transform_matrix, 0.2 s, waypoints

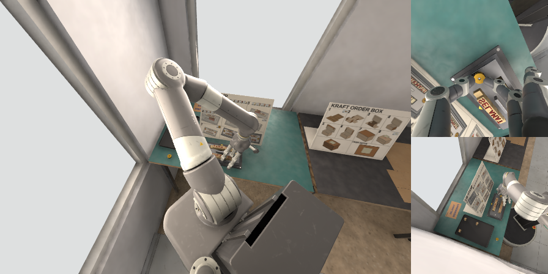R 195 -335 46, 1 0 -100, 2 100 0, 17, tips 0 -22 174, 30 104 173, 0 18 177, -30 94 177. Base. Head -42 54. Camera -5 107 829, 43 -40 -81, -68 -74 0
matrix: -1.000 0.022 0.009 0.195 0.022 1.000 -0.001 -0.335 -0.009 0.000 -1.000 0.046; gripper: 0.017; thumb: 0.000 -0.022 0.174; index: 0.030 0.104 0.173; middle: 0.000 0.018 0.177; ring: -0.030 0.094 0.177
base: 0.000 0.000 0.000
head: -0.741 0.944

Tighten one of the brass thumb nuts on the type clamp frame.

matrix: -1.000 0.024 0.003 0.190 0.024 1.000 0.000 -0.333 -0.003 0.000 -1.000 0.045; gripper: 0.020; thumb: 0.000 -0.023 0.174; index: 0.030 0.107 0.172; middle: 0.000 0.020 0.177
head: -0.734 0.944
